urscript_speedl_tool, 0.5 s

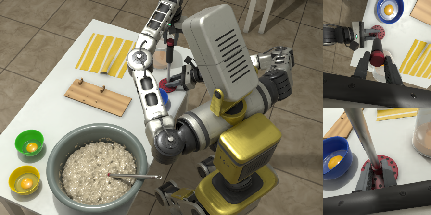R 72 1378 1168, -86 50 9, 10 0 100, 21. L 68 1126 1168, 0 100 0, -97 0 26, 30. Base. Camera 1403, 2 80 60, 100 -3 0

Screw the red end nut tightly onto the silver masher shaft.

speedl(in_tool([0.000, 0.000, 0.000, 0.00, 0.00, 0.00]), a=5) # right
rq_move(255) # right
speedl(in_tool([0.000, 0.000, 0.002, 0.00, 0.00, 2.06]), a=5) # left
rq_move(255) # left
set_base([0.000, 0.000, 0.000])
